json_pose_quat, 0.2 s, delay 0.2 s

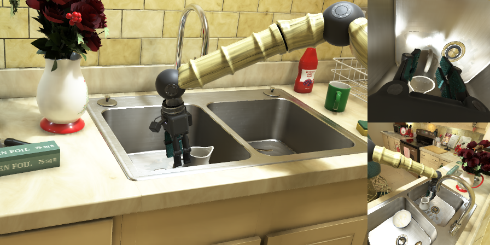R 837 -395 870, -14 -14 -98, 71 -70 -1, 49. Camera 400 843 1549, 30 -87 -40, -92 -37 10
{"arm": {"position": [0.837, -0.395, 0.870], "rotation": [0.035, 0.917, 0.385, -0.093], "gripper": 0.049}}

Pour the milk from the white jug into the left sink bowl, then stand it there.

{"arm": {"position": [0.837, -0.384, 0.942], "rotation": [0.035, 0.917, 0.385, -0.094], "gripper": 0.059}}
